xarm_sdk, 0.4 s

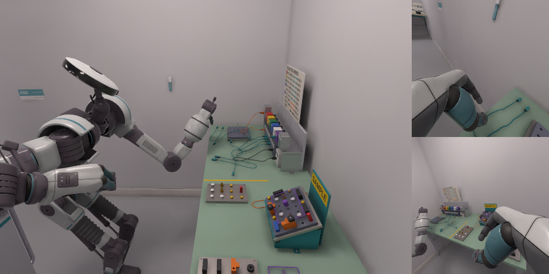R 398 -534 407, -6 70 -71, 97 21 13, 13, tips 22 34 153, 23 81 155, 8 54 93. L 606 671 147, 36 52 -78, 91 -39 16, 13, tips 21 -35 153, 23 -82 155, 9 -54 93. Base. Camera 743 -1072 786, -9 91 -40, 100 8 -4
right.set_servo_cartesian([397.6, -534.2, 406.8, 169.7, -43.8, 109.4])
right.set_gripper_position(93)
right.move_thumb(21.6, 34.5, 153.3)
right.move_index(23.3, 81.4, 154.7)
right.move_middle(8.5, 54.3, 92.9)
left.set_servo_cartesian([606.0, 671.3, 146.6, 168.3, -37.6, 74.0])
left.set_gripper_position(92)
left.move_thumb(21.4, -34.6, 153.3)
left.move_index(23.4, -81.6, 155.0)
left.move_middle(8.6, -54.3, 93.0)
base.move(0.0, 0.0, 0.0)

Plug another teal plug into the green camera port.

right.set_servo_cartesian([397.2, -534.0, 406.9, 169.6, -43.9, 109.5])
right.set_gripper_position(94)
right.move_thumb(21.7, 34.4, 153.3)
right.move_index(23.2, 81.5, 154.7)
right.move_middle(8.4, 54.4, 92.8)
left.set_servo_cartesian([680.5, 615.0, 152.3, 167.2, -35.8, 86.1])
left.set_gripper_position(93)
left.move_thumb(21.4, -34.7, 153.3)
left.move_index(22.6, -81.8, 155.1)
left.move_middle(8.6, -54.2, 93.1)
base.move(-0.1, 0.0, 0.0)
